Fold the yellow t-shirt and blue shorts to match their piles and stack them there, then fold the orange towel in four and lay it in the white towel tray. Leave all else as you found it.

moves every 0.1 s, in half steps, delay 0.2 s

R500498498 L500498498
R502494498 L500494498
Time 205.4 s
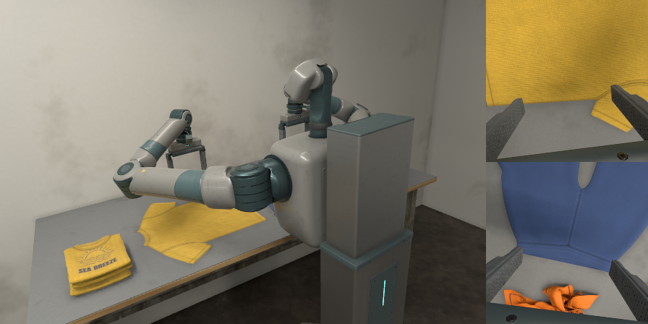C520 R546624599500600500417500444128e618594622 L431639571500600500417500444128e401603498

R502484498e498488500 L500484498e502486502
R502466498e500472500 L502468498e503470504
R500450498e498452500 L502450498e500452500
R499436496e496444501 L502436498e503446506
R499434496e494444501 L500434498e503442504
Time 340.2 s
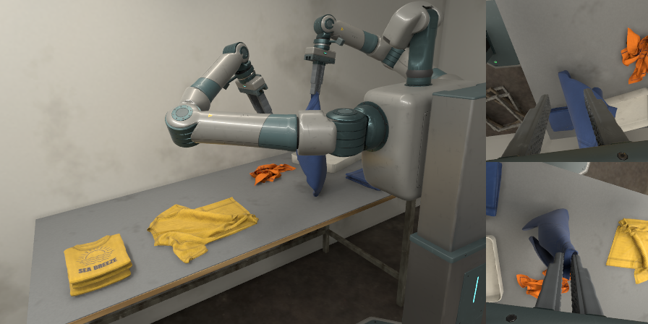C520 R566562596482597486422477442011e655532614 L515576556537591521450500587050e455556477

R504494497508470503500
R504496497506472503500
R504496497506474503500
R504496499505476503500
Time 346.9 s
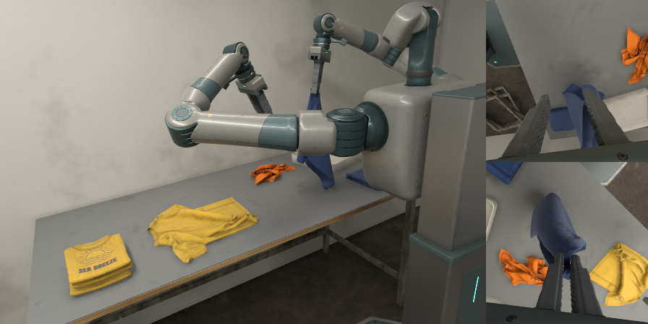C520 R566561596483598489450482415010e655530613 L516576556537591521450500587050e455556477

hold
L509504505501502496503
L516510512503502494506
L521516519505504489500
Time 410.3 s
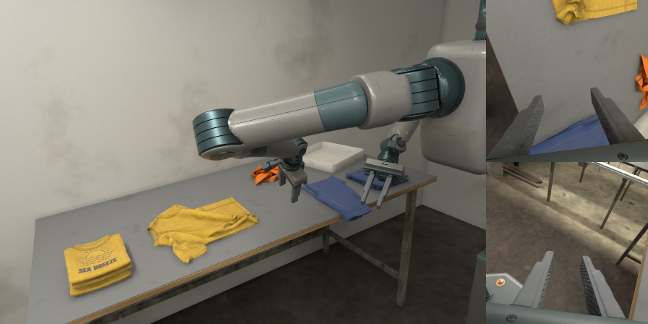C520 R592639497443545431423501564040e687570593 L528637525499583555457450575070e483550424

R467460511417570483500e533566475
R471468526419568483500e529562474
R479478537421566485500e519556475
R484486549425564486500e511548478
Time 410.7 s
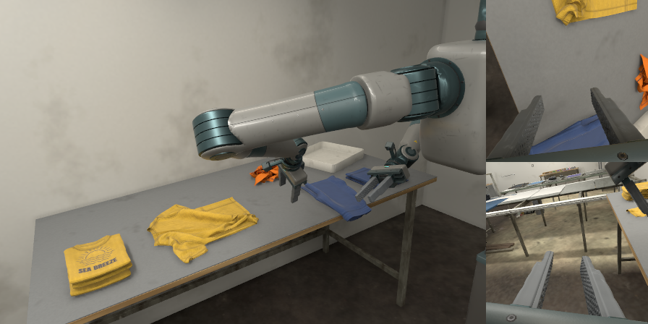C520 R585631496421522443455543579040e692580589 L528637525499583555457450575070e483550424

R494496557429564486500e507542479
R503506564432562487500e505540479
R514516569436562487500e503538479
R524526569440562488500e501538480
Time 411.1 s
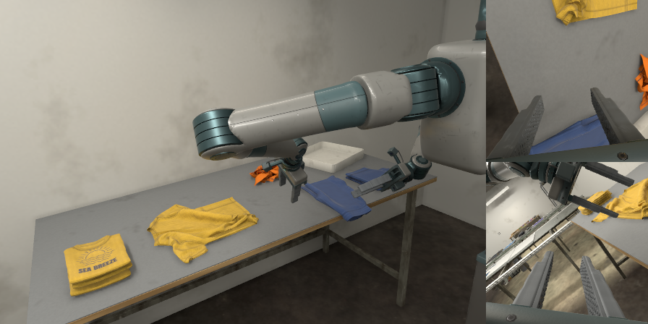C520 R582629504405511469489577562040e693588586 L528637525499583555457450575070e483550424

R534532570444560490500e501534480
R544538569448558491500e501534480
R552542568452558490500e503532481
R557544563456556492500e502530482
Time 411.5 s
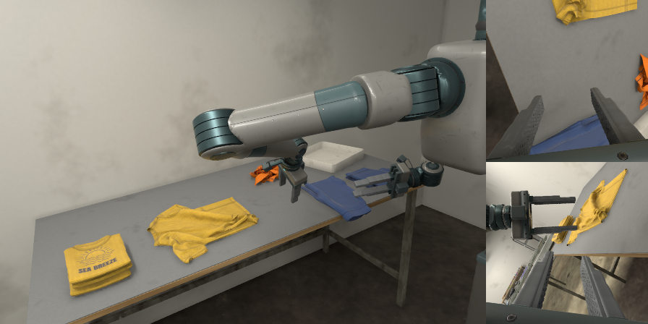C520 R586634516401512500512594531040e694594582 L528637525499583555457450575070e483550424

R563542558461554493500e502528482
R568540551465550495500e502526482
R569538547471548494500e502524484
R568536541475544495500e502522486
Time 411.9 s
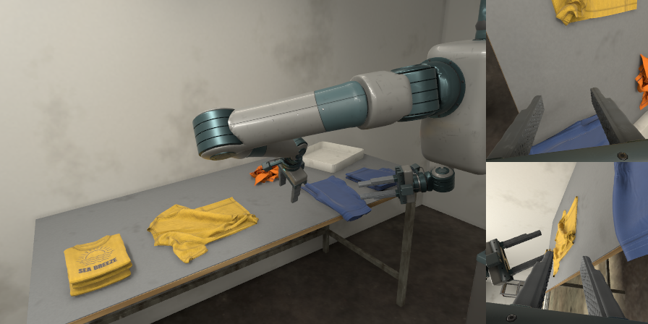C520 R595641527406521526521598500040e695598579 L528637525499583555457450575070e483550424

R567532535479540495500e500520486
R565528529483536496500e500518488
R560522524485532496500e500516488
R553518521488528498500e501514490
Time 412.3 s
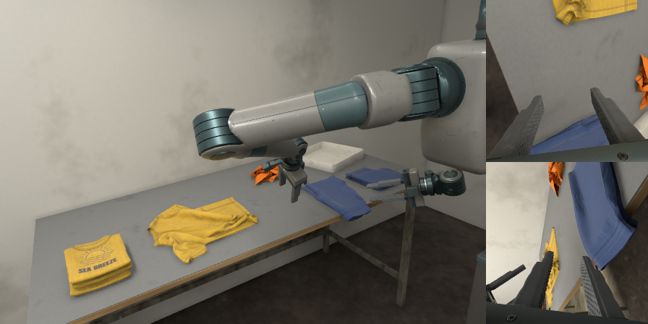C520 R606647534416529545522595480040e695602577 L528637525499583555457450575070e483550424

R545514518492524497500e501510492
R538510513494520499500e499508494
R529508508496514499500e499506494
R521506505496510499500e500504498
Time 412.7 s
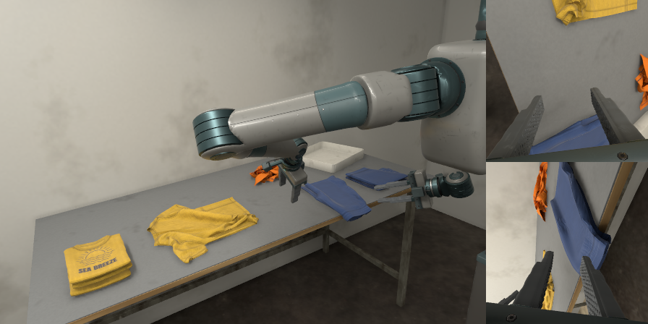C520 R615650538424534556520593470040e696604575 L528637525499583555457450575070e483550424

hold
R506500501500502500500
hold
hold
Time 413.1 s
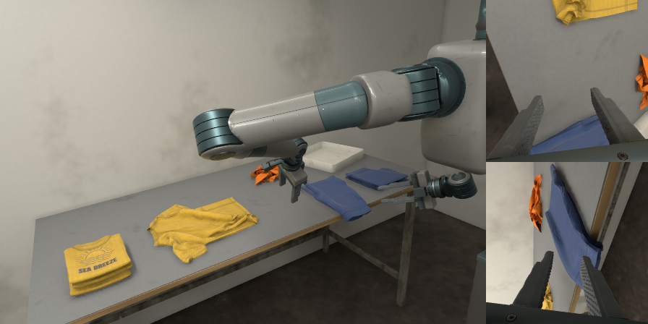C520 R618652539427536559519593467040e696605575 L528637525499583555457450575070e483550424

hold
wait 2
R504498501
R506498501
hold
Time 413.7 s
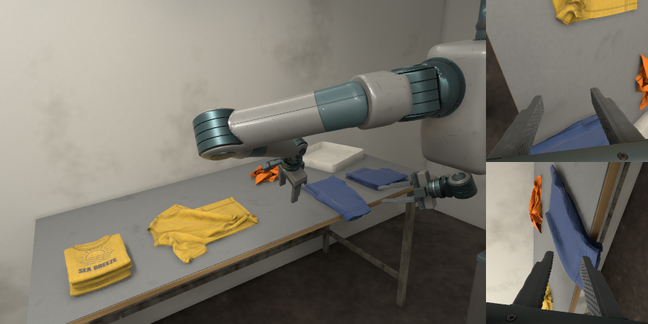C520 R618652539427535559519593468040e696605575 L528637525499583555457450575070e483550424

hold
R502500500
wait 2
R502502498500500500505 L523500503502500502500
R500506498500500500510e515508494 L542504508506502503500
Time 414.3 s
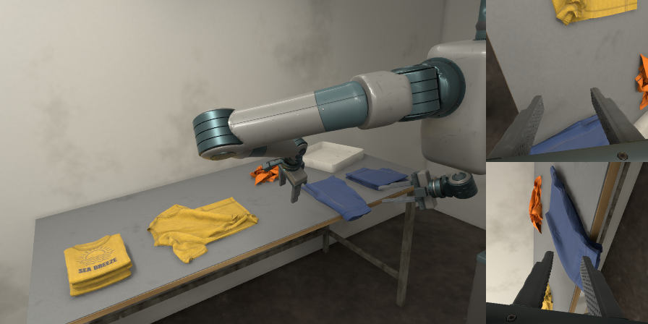C520 R618652539427535559519593468040e696604575 L528637525499583555457450575070e483550424

R497510496e523512489 L562508512511502505500
R498514498500500500506e526514486 L572510512513502506500
R497516496e522516485 L580512511515502506500
R495518495500500500505e520516485 L584516511515502508500
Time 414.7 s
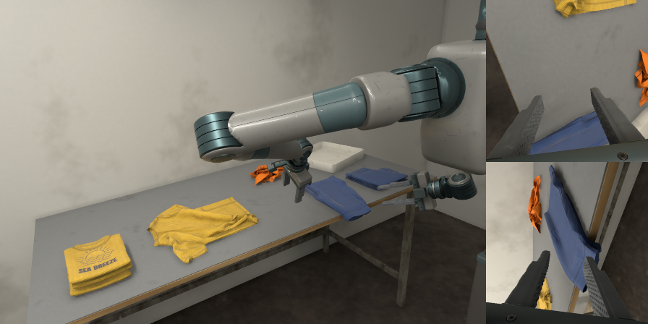C520 R618653539427535559519593468056e699606573 L535638527498581558459446573070e483555429

R495520495e520518483 L588518512517502508500
R493522495500500502506e520518481 L593518513519502507500
R495522495e518518481 L592520511521502509500
R495522495500500500503e518518481 L594522507521502509500
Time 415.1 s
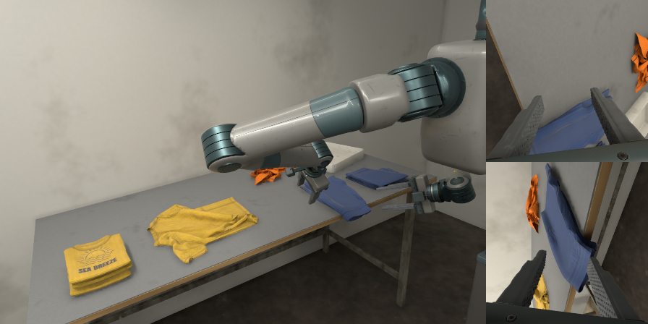C520 R616656538428535559519593468067e702609570 L549641529495576565462438569070e486568440

R495520495e518516481 L591526504521502509500
R495522495e518516481 L587530500521502509500
R495520495e518514483 L582532497523502509500
R495518495e518514483 L578534493523502509500
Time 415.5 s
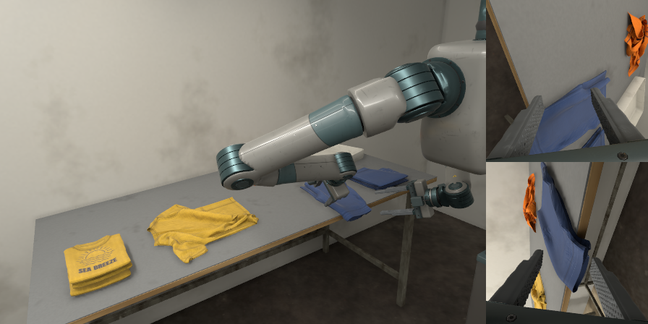C520 R615660538428535559519593468070e705613567 L564645530492567574467428561070e494586450

R495514497e520512483 L571534488524502511500
R497512496e518512485 L565536485522502511500
Re513508490 L556536482521502509500
L550536481519502509500
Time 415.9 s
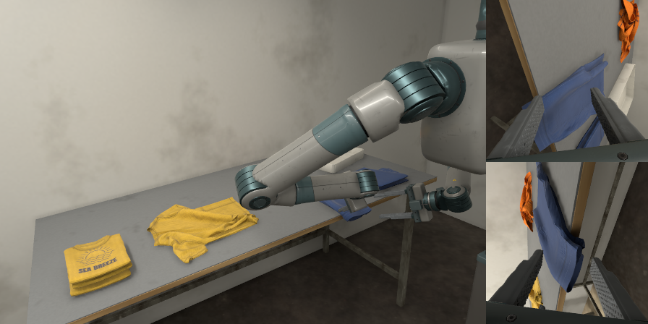C520 R614663537428535559519593468070e708615564 L576651530489556582472419551070e504602452

L541536478519502507500
L537534477517502508500
L531532478517502508500
L527530478515502506500
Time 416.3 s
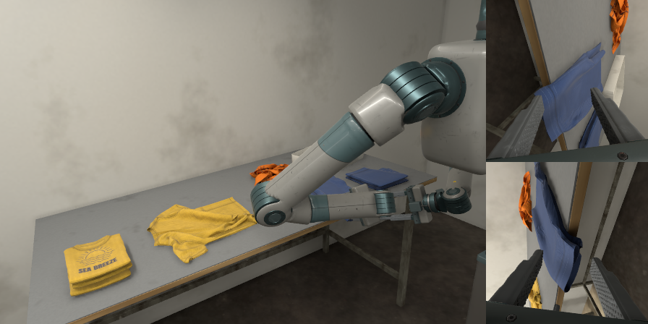C520 R614664537428535559519593468070e709616563 L584657527487546588477412542070e512612450

L521526479513502506500e525524491
L516522482511502505500
L510516486
hold
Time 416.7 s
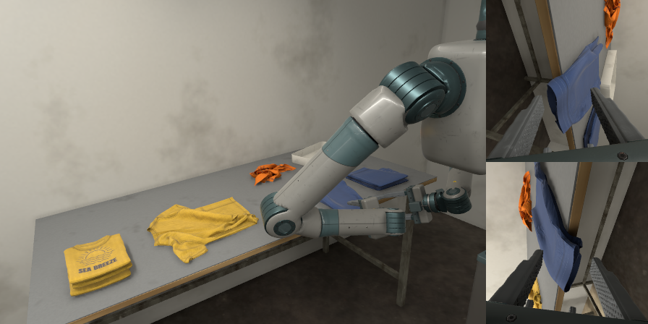C520 R614664537428535559519593468070e709616563 L588662523487537592480408534070e517617448

hold
hold
hold
hold
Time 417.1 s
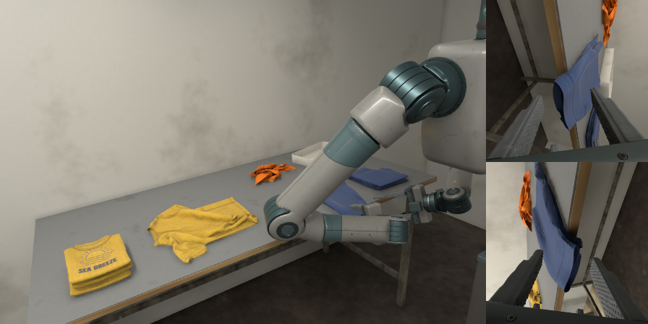C520 R614664537428535559519593468070e709616563 L589664522487535593481407533070e518617447

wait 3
R489504510e510502497 L498504512
R480508519e515504494 L496508529
R472510530e508502497 L494510543
R468510533e495496507 L493512549
R466512533e486492512 L492512547
R470510530e484492512 L494512543
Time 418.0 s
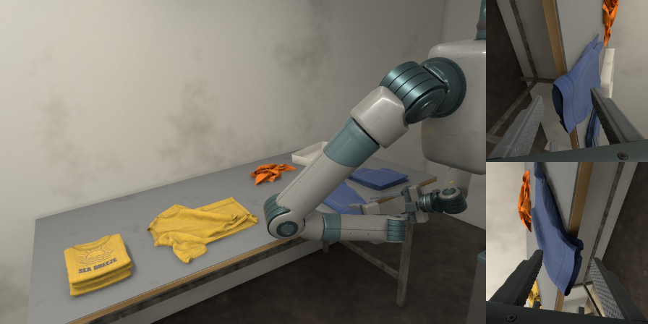C520 R611666540428535559519593468070e710616563 L588666527487535593481407532070e518617451

R473508526e485492510 L495510537
R481508521e487494510 L496508531
R486506514e489494508 L497506521
R491504509 L498502512
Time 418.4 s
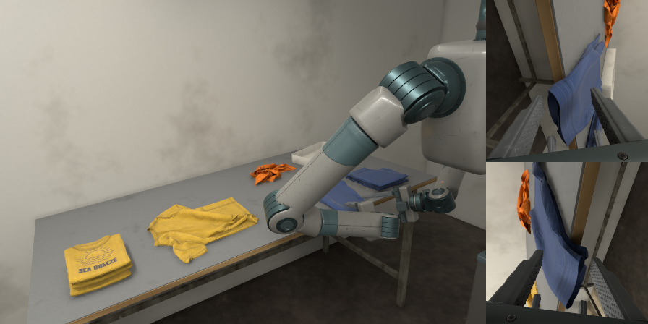C520 R605668545428535559519593468070e708615564 L587668535487535593481407532070e518616455

L499500506
hold
hold
R500498498500500500490 L500498500500500502490
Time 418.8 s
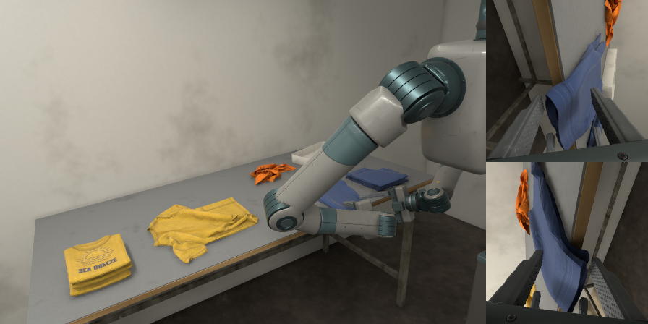C520 R604668547428535559519593468070e707614565 L587668537487535593481407533070e518616456

hold
hold
L502498498
R502498500500500502490 L502498498500500500490
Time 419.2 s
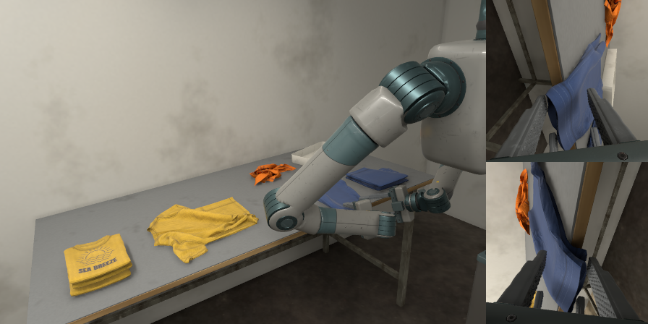C520 R604668547428535559519593468060e707614565 L587668537487535593482407533060e518616456

hold
hold
R502498498500500500500
hold
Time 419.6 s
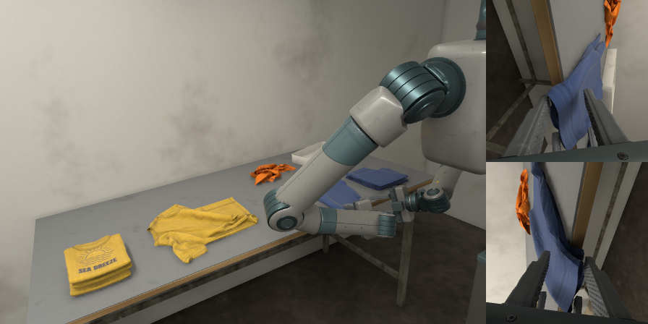C520 R604668547427535559518593468050e707614565 L587668537487535593482407533050e518616456

R502498498500500500490 L500498498502500500490
hold
hold
L502498498500500500500
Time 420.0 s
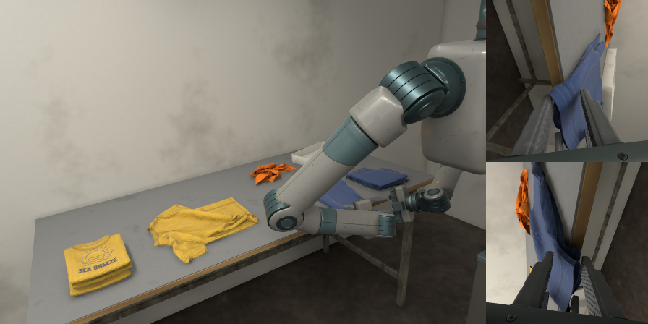C520 R604668547427535559518593467040e707614565 L587668537487535593482407532040e518616456

R500498500500500500490 L502498498500500500490
hold
R500498500500500500497
hold
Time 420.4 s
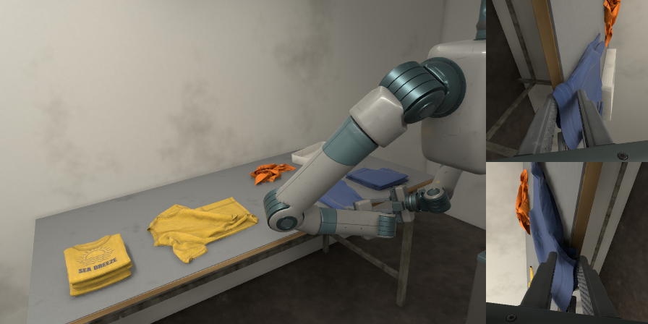C520 R604668547427535559518593467030e707614565 L587668537487535593482407532030e518616456

R500498498500500500490 L500498500500500500490
R502498498500500500490
hold
hold
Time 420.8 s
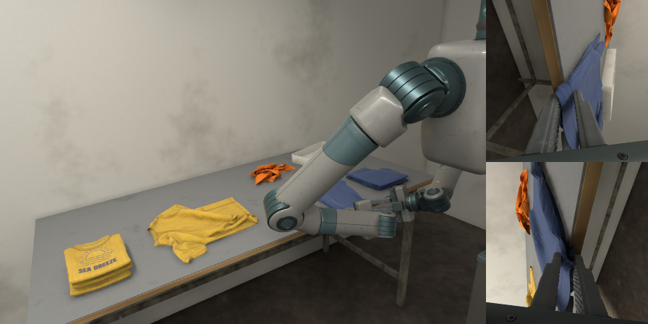C520 R604668547427535559518593467018e707614565 L587668537487535593482407532020e518616456

R500498500
hold
R500498500500500500505
hold
R502498498500500500497
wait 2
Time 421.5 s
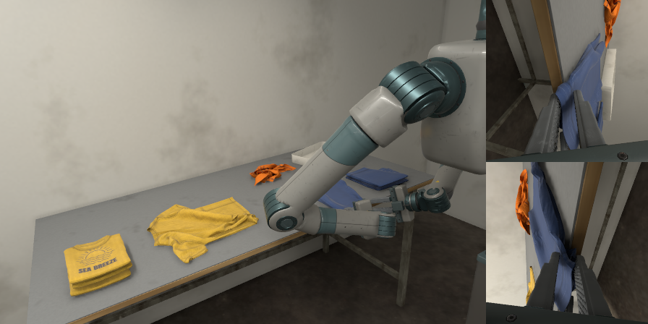C520 R604668547427535559519593467023e707614565 L587668537487535593482407532020e518616456

hold
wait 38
R500498500500500500490 L502498498500500500490
hold
hold
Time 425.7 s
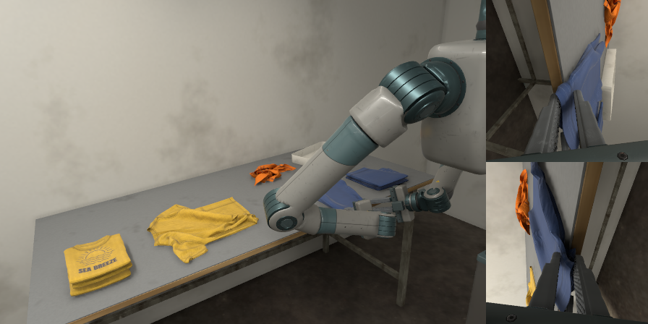C520 R604668547428536559519593467020e707614565 L587668537487535593482407532011e518616456

hold
R500498500502500500494 L500498498500500500494
R500498500502500500494 L500500498500500500494
hold
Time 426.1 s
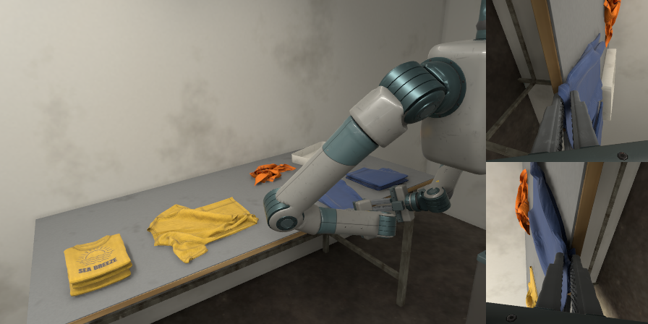C520 R604668547427536559519593467008e707614565 L587668537487535593482407532006e518616456

hold
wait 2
R500490502498500500500 L502490498498500498500
R500478502496500499500 L502480498495500497500
R500468502494500497500 L500468500494500497500
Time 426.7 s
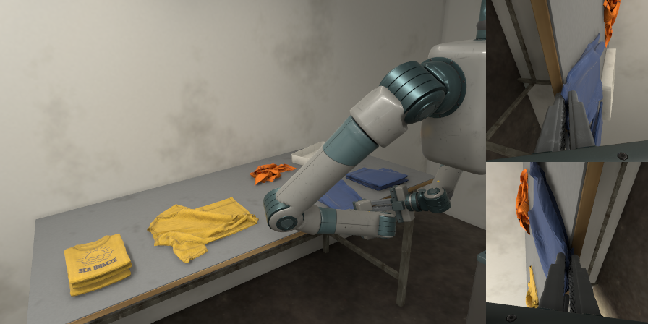C520 R604668547427536559519593467007e707614565 L587668537487535593481407532006e518616455

R500462502494500497500 L500462500491500495500
R500456502491500495500e497476523 L500456500491500495500e482478515
R502454500491500495500e495474525 L500454500489500495500
R500448500489500493500 L500450500489500493500
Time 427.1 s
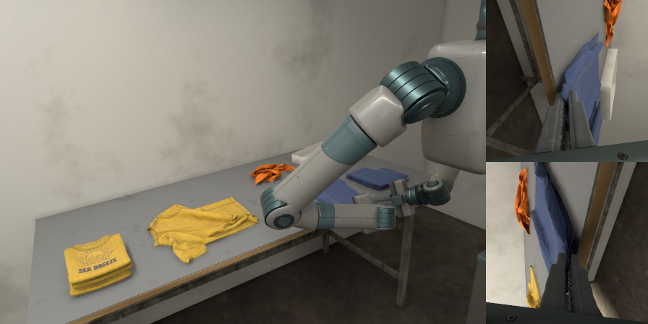C520 R604662547428540557521591463006e708611568 L586662537488540591479409537006e515613456

R500446502489500493500 L500448502487500494500
R497442506487502492500 L497444505487498492500
R495442509485502492490 L495442509485498492500
R490438516483500492500e485450540 L492438515484500490500e475456536
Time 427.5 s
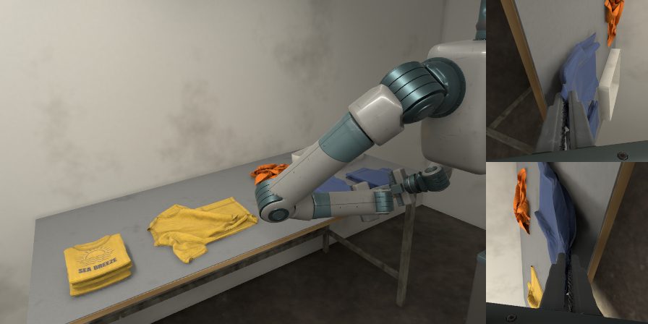C520 R604654548430547554525587457006e707607572 L586654538490547588476413543006e512609459

R489438520483500490500 L489436522483500490500
R486434528483500490500 L488432528483500490500
R484434532480500489500 L484432530483500490500
R481432535480500489500 L483430535480500489500
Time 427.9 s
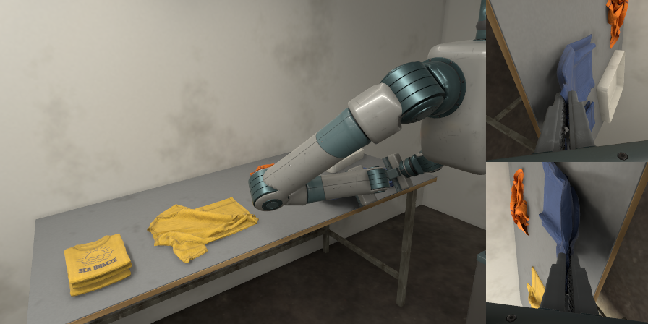C520 R601644552433556549529581448005e705598579 L584644541492556583471419551006e508602465

R481430537480500489500e483410551 L479430537480500489500e464416547
R481430537480500489500e485402551 L477428538478500489500
R481428539478500489500 L477426538478500489500
R479428539478500489500 L479426537478500489500
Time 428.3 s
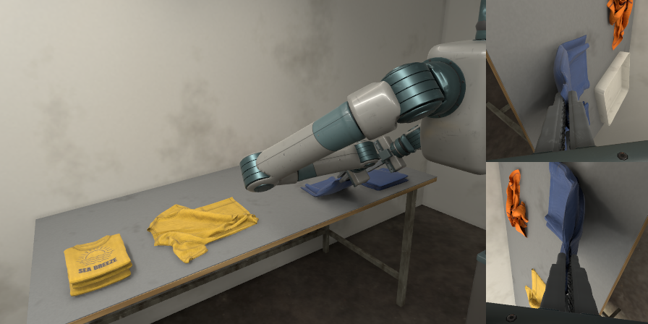C520 R598633558437565542534572440005e702584587 L581633548496565576466428560006e502589473

R479428539480500489500 L479426537480500489500
R479428539480500489500 L479428537480500489500
R477430539480500489500 L477430539480500489500
R477432539480500489500 L475432540480500489500
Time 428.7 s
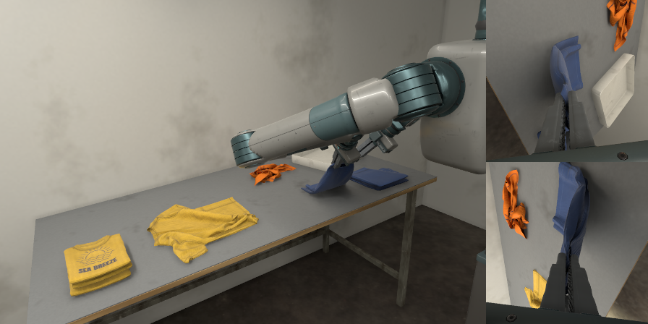C520 R594621565442574534539562432005e701568593 L577621554501574568461438568006e497574478

R477434541480500489500 L475432542480500489500
R477434541481500491500 L475432542480500489500
R477432541481500491500 L477434541483500490500
R479434541483500490500 L479434539483500490500
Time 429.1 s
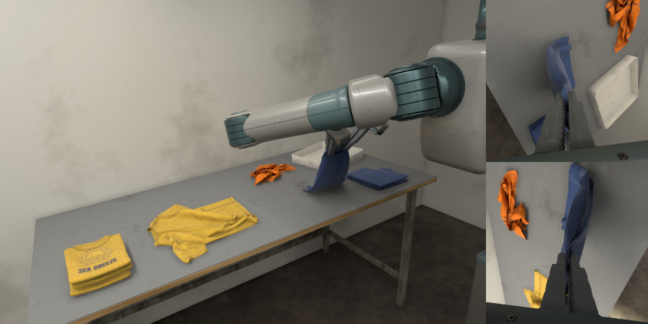C520 R590610572447581525542551425005e700554597 L572610562506581559458449575006e495560481

R479434539483500490500 L481436537483500490500e501436520
R481436535483502490500 L481438537483500490500e500438518
R482438533483502490500 L481440535483500490500e505446520
R482440531485500492500 L482440531485500492500
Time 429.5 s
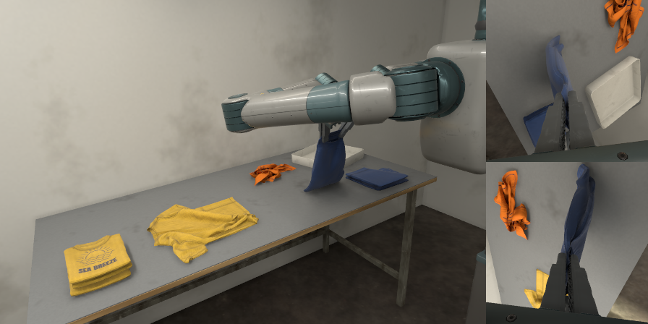C520 R586600579452586516545540420005e698544598 L569600569511586550455459580006e494549484

R484444530487500492500 L484442528485500492500
R485446526487500492500 L485444526487500492500
R485448526487500494500e478462499 L487448526487500492500
R487452524487500494500e478468499 L487452524489500493500
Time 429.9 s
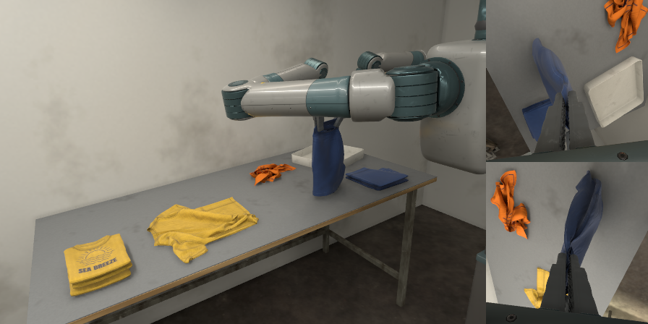C520 R583590585456589508547531417005e695537598 L566590574515590542453469583006e495542487

R487456522489500493500 L489456522489500493500
R491460519489500493500 L489458520489500495500
R490464517491500495500 L490464517491500495500
R492466515494500497500 L492468513491500495500
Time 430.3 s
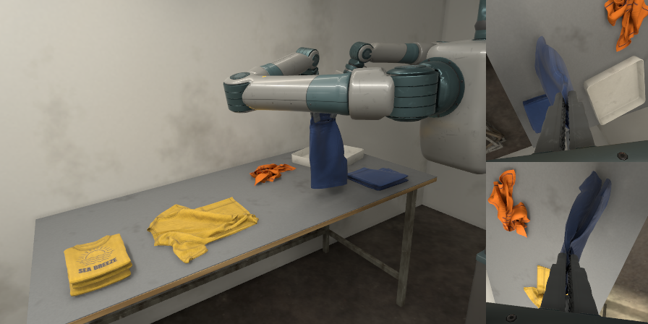C520 R581583589460592502548522415005e692531598 L563583578519591536452477585006e497537490

R494470513494500497500 L493472511
L497480506495500497500
R500488502 L498488502
R502494500
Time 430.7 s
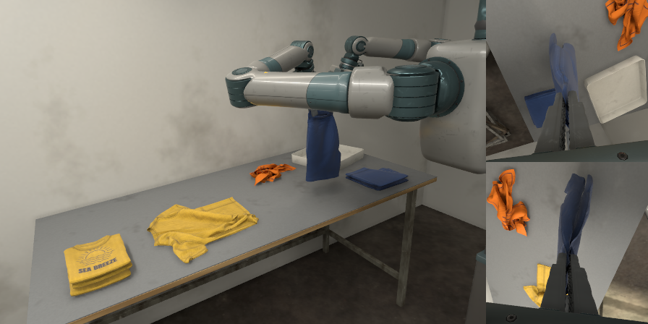C520 R579579591462592498548518414005e689529597 L562579581522592532452482586006e498535492

hold
hold
hold
hold
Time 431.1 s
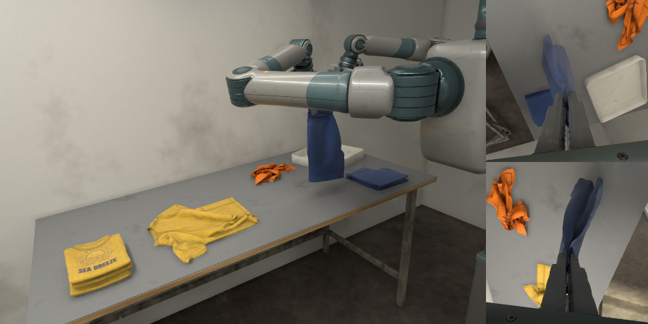C520 R579578591462592498548518414005e689529597 L562578581522592531452482586006e498535492

hold
hold
hold
hold
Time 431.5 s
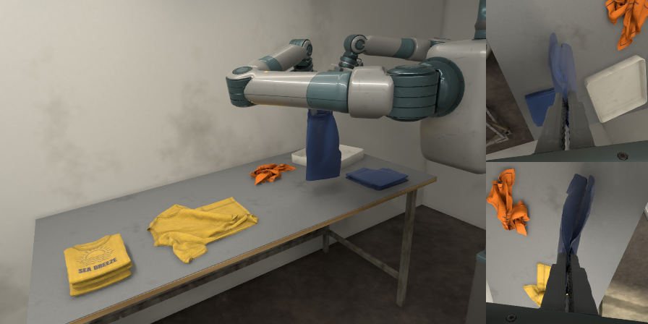C520 R579578592462592498548518414005e689529597 L562578581522592531452482586006e498535492

hold
hold
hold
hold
